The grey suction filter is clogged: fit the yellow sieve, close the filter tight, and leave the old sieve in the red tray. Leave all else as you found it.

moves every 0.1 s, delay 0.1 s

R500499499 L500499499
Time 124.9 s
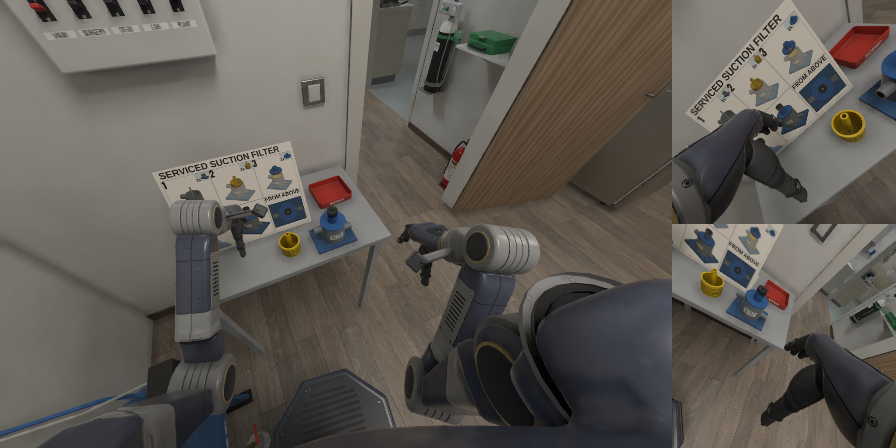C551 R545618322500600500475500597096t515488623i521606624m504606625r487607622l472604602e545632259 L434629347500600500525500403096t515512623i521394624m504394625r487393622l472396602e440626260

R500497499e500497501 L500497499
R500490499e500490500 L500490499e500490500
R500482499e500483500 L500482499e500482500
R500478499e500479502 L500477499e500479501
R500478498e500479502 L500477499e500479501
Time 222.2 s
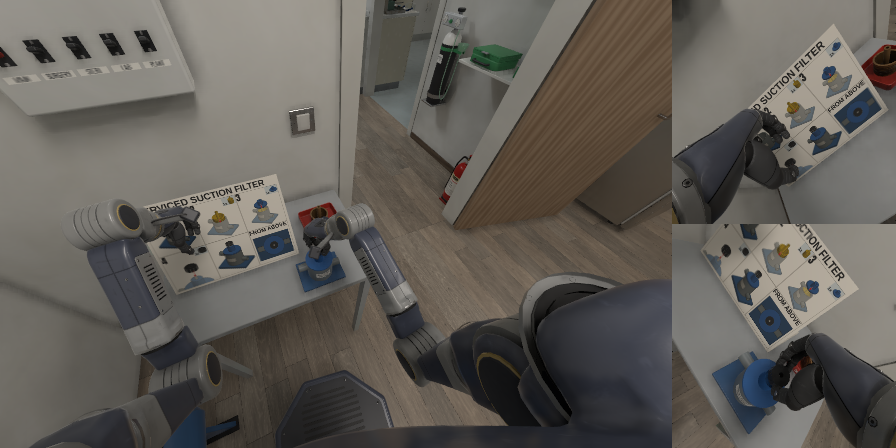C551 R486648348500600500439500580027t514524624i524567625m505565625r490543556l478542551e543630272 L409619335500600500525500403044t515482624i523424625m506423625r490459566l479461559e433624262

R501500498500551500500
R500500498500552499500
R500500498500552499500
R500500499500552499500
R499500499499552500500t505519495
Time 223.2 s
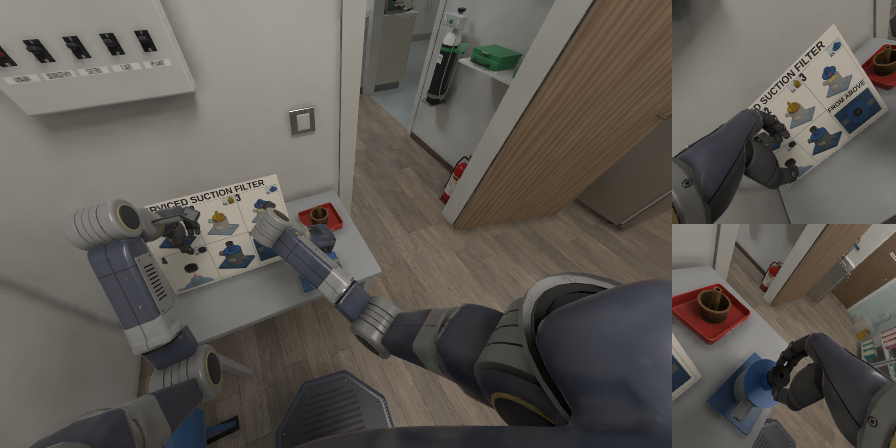C551 R486649348499600501590500544027t513524624i524566625m505565625r490543556l478542551e519620285 L409619335500600500525500403044t515482624i523424625m506423625r490459566l479461559e433624262

R499499499499515500500
hold
hold
hold
R500499499t505515497i499491498m500495499
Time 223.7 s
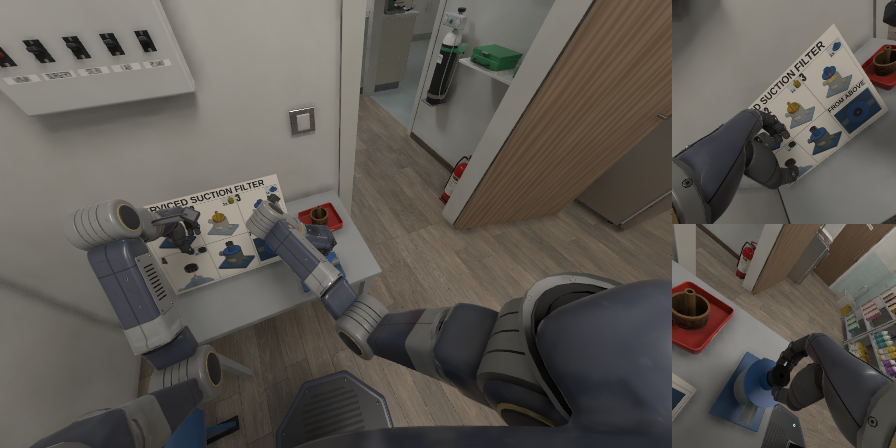C551 R486648347500600501593500536027t514524624i524567625m505565625r490543556l478542551e514618284 L409619335500600500525500403044t515482624i523424625m506423625r490459566l479461559e433624262

Rt502505499i499497499m500498499
Rt500499500i500501500m500501500
R500500499499496500500t500498500i500502500m500502500
R500500499499478500500t500497500i500503500m500503500
R500499499499459500500t500496500i500504500m500504500
R501499498500450500500t501497500i500505500m500507500r500498503l500499504
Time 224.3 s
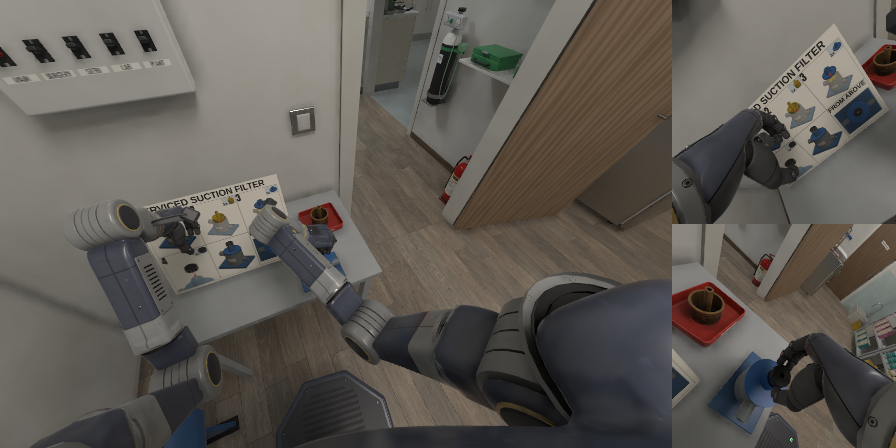C551 R486648347500600499570501572037t513519624i524572625m505570625r490543556l478542551e521623280 L409619335500600500524500403044t515482624i523424625m506423625r490459566l479461559e434624262

R501500499500448500500m501506500r500497504l500499503
R501500499500448500500r500498506l501498506
R501500499500449500500m501501500l500499503
R501500499500449500500l500500503
R501500499500449501500r500500502l500500502
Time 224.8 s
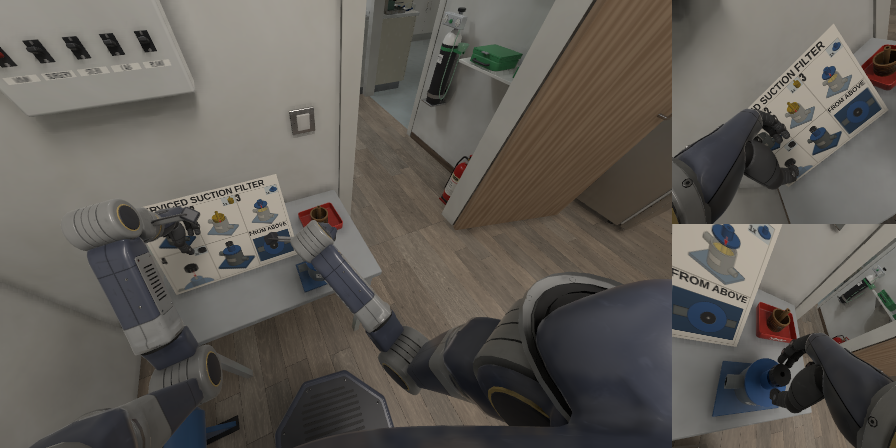C551 R486648347501600499487501599041t514518624i524574625m506575625r490540563l478540557e538630270 L409619335500600500524500403044t515482624i523424625m506423625r490459566l479461559e433624262

R501500499500449501500r500500502
R501500500500448501500r500500502
R501500500500448501500r500500502l501500501
R501500500500449500500
R501500499499449500500
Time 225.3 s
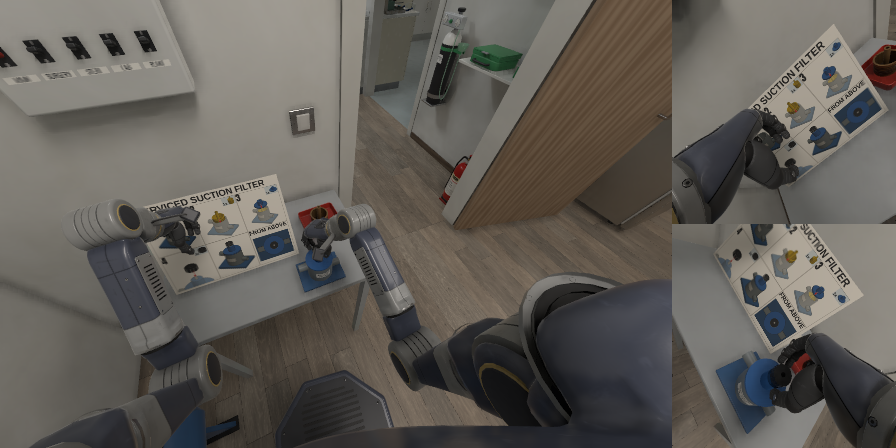C551 R486649347501600501406501535041t514518624i524575625m506575625r490540566l479539559e540629275 L409619335500600500525500403044t515482624i523424625m506423625r490459566l479461559e433624262

R501499499499448500500e490485540
R500499500499448501500
R499499499499448501500
R501499499500448500500
R502499499500448500500
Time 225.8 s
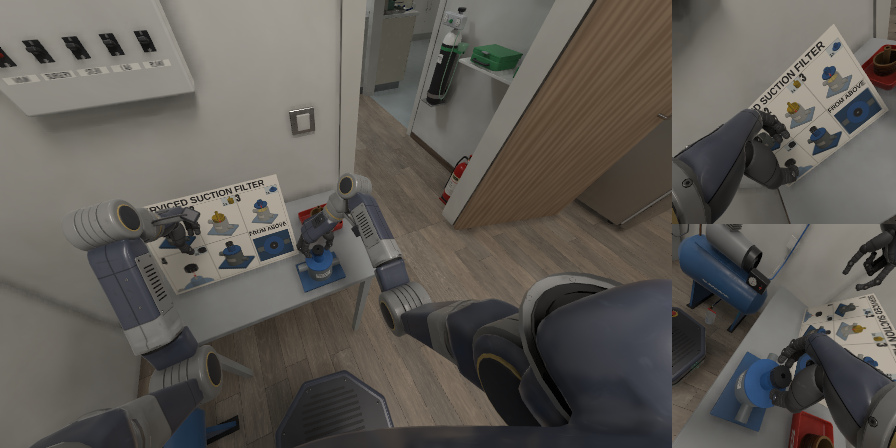C551 R486649347500600501415500448041t514518624i524575625m506575625r490540566l479539559e536618298 L409619335500600500525500403044t515482624i523424625m506423625r490459566l479461559e433624261

R501499499499449500500
R500499499500453500500
R501499499500471500500
R501499499500490500500
hold
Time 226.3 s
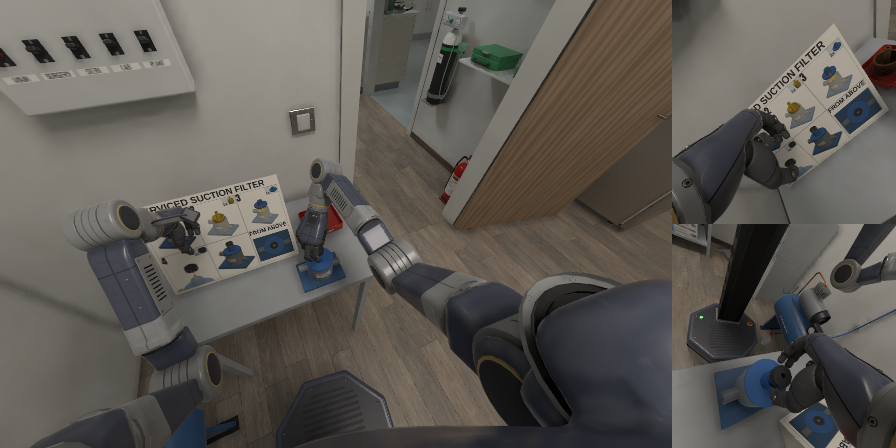C552 R486649347500600500465500406041t514518624i524575625m506575625r490540566l479539559e531606310 L409619335500600500525500403044t515482624i523424625m506423625r490459566l479461559e434624261

hold
hold
hold
Rt501505500i500496500m500495500
hold
Ri500496500m500495500
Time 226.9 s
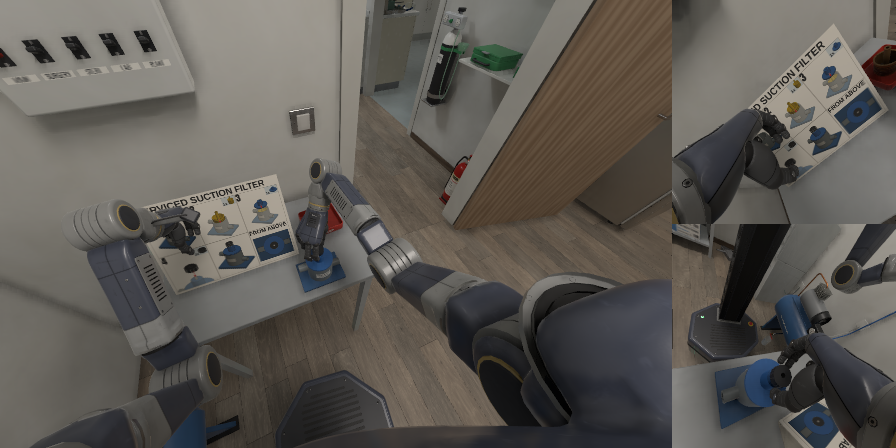C551 R486649347500600500464500407033t515522624i524571625m506570625r490540566l479539559e531606310 L409619335500600500525500403044t515482624i523424625m506423625r490459566l479461559e434624261

R501500499t500504500i500496500m500495500
Ri500496500m500495500
R501499499500504500500t500499500i500496500m500500499
R501499499500522500500t500504499i499499500m500497499
R501500500500541500500t501513497i499496499m500494498r500500497l500500498
R501499499500550500500t502515496i499495498m500493498
